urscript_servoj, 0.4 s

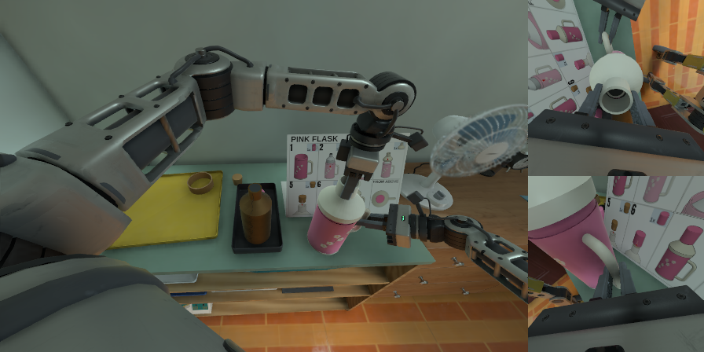R joints 55 35 -76 64 -45 52 -92, 521 -77 100, 7 88 -47, 100 -8 0, 14. L joints 97 12 -95 81 -82 86 162, 468 0 257, 0 -2 -100, -100 -6 0, 48. Torso joints 487. Base. Head 28 43. Camera 113 39 566, 65 34 -68, 47 -88 0
servoj([0.9598, 0.6096, -1.3326, 1.1200, -0.7795, 0.9028, -1.6043]) # right
rq_move(224) # right
servoj([1.6983, 0.2081, -1.6647, 1.4073, -1.4282, 1.5046, 2.8205]) # left
rq_move(144) # left
set_torso([0.487])
set_base([0.000, 0.000, 0.0000])
set_head([0.4901, 0.7494])

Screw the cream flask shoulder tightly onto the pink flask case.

servoj([0.9587, 0.6079, -1.3353, 1.1173, -0.7829, 0.9018, -1.6046]) # right
rq_move(255) # right
servoj([1.6999, 0.1931, -1.6733, 1.3954, -1.4320, 1.5157, 2.8234]) # left
rq_move(168) # left
set_base([0.000, 0.000, 0.0004])
set_head([0.4882, 0.7491])
